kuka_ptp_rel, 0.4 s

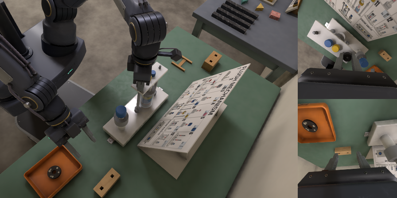R joints -54 30 -55 120 -17 10 29, 498 -199 114, 55 -9 -83, 16 99 0, 55. L joints -13 47 26 56 -36 92 -118, 556 42 227, 0 0 -100, 44 -90 0, 24. Torso joints 405. Base. Camera 714 -297 758, -17 49 -86, 86 50 11

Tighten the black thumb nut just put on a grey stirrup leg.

R: PTP_REL {A1 -0.03, A2 -0.05, A3 -0.02, A4 -0.02, A5 -0.01, A6 0.06, A7 -0.01}
L: PTP_REL {A1 1.83, A2 0.73, A3 4.44, A4 0.16, A5 -2.97, A6 0.94, A7 -24.50}
L: GRIP(39.3)
